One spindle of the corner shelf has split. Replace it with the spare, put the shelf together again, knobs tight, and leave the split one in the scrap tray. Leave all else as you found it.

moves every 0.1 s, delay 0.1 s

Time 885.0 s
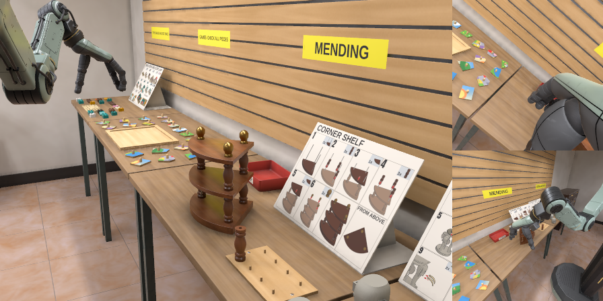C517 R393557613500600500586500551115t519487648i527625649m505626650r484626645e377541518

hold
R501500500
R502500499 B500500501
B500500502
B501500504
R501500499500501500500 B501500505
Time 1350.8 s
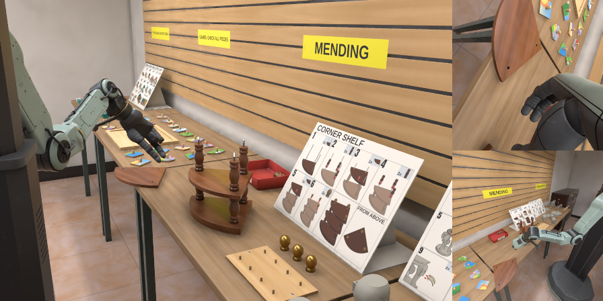C517 R440612596567565464511540591050t520522648i531590650m508590650r487549580e387581508

R482508506491488493500
R482509506491488493500
R482509507492488493500
R482509506492488493500
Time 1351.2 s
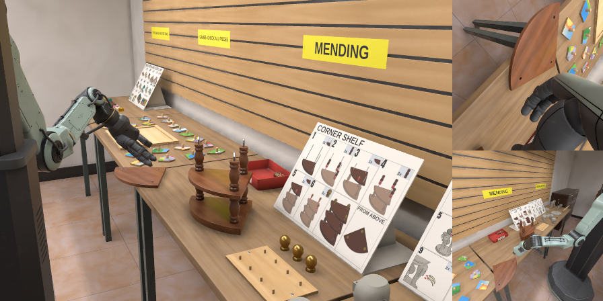C517 R432615599580551470499552585050t520522648i531590650m508590650r487549580e382581508

R483508505491488493500
R482508506491487493500
R482508506492487493500
R483507505492488492500
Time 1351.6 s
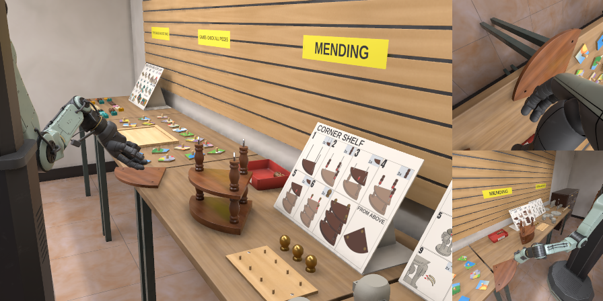C517 R425618602590538480490564576050t520522648i531590650m508590650r487549580e378582508

R483507506492488492500
R484508506492488493500
R484508506491488493500
R484507506491488492500
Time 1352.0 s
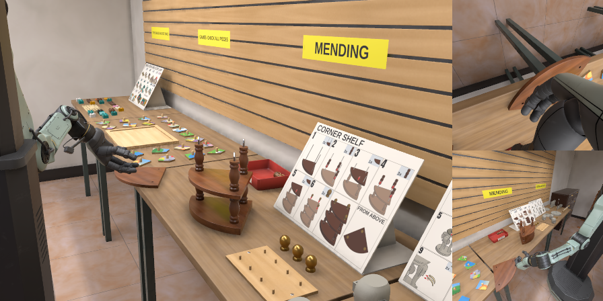C517 R417621605597525494485574566050t520522648i531590650m508590650r487549580e375582507

R485506506492487492500
R485508505492487492500
R486509505492488492500
R486509505492488492500
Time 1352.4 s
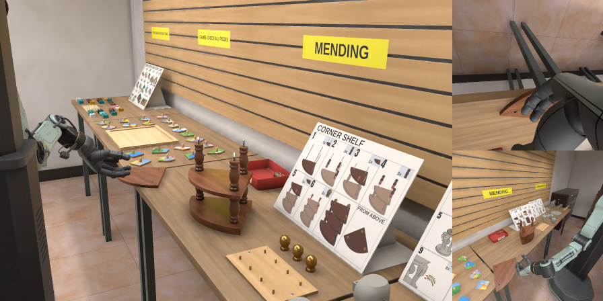C517 R410623608599512510484584552050t520522648i531590650m508590650r487549580e372582506

R487510505492488492500
R488512505492488492500
R490512505492487493500
R491513505492487493500
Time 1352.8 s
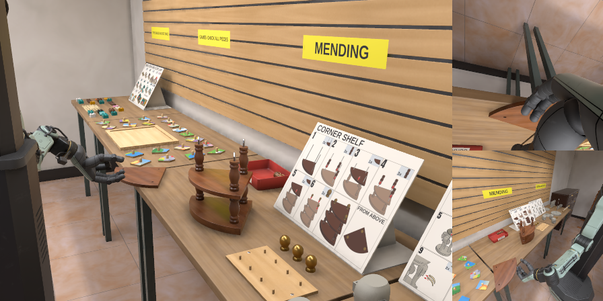C517 R405628611596502528487592538050t520522648i531590650m508590650r487549580e369582505

R493514505492487492500
R493515504492487492500
R493516504492488493500
R492516503492488493500
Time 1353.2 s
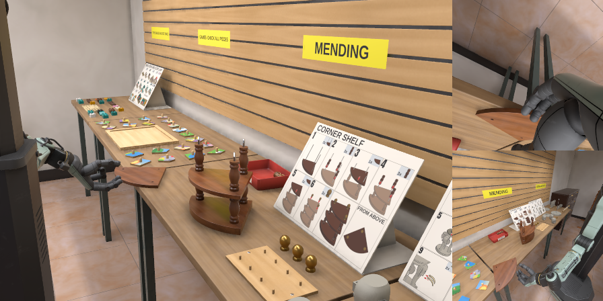C517 R401634614588495546493597524050t520522648i531590650m508590650r487549580e369583504

R491515503492487493500
R491517503491487493500
R493518504492488493500
R499516507495491495500
